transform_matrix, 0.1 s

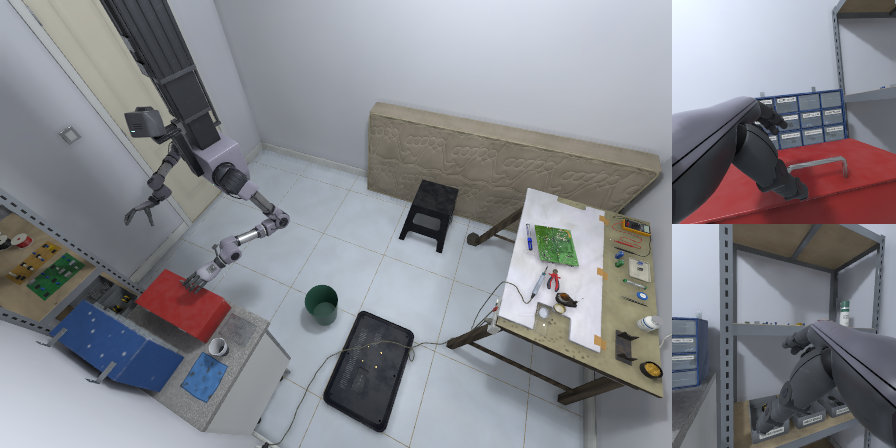R 458 -281 195, 67 47 -58, 74 -35 58, 96, tips 15 -12 123, 26 105 124, 5 106 125, -16 106 122, -40 102 103. L 456 273 187, 69 -39 -61, -72 -32 -61, 84, tips 15 3 125, 25 -96 126, 5 -96 126, -15 -97 122, -38 -95 107. Base. Camera 420 1265 1419, -42 -44 -80, -65 75 -7
right matrix: -0.069 0.738 0.671 0.458 0.813 -0.349 0.467 -0.281 0.579 0.577 -0.576 0.195; gripper: 0.096; thumb: 0.015 -0.012 0.123; index: 0.026 0.105 0.124; middle: 0.005 0.106 0.125; ring: -0.016 0.106 0.122; little: -0.040 0.102 0.103
left matrix: -0.042 -0.722 0.690 0.456 -0.866 -0.318 -0.385 0.273 0.498 -0.614 -0.613 0.187; gripper: 0.084; thumb: 0.015 0.003 0.125; index: 0.025 -0.096 0.126; middle: 0.005 -0.096 0.126; ring: -0.015 -0.097 0.122; little: -0.038 -0.095 0.107
base: 0.000 0.000 0.000

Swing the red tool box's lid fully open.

right matrix: -0.069 0.739 0.671 0.458 0.812 -0.348 0.468 -0.281 0.579 0.577 -0.576 0.195
left matrix: -0.115 -0.712 0.692 0.450 -0.890 -0.235 -0.390 0.251 0.441 -0.661 -0.607 0.190; index: 0.025 -0.097 0.126; little: -0.038 -0.094 0.107
